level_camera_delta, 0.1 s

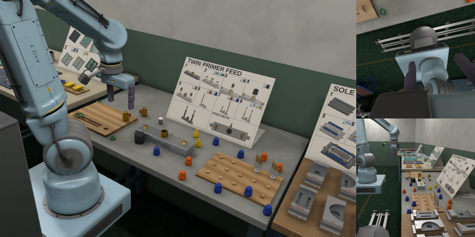R -182 403 862, 0 100 0, 84 0 -54, 72. Base. Camera 662, 3 47 88, 100 -7 0

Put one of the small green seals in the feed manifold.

R496512513500500500494 B500500500
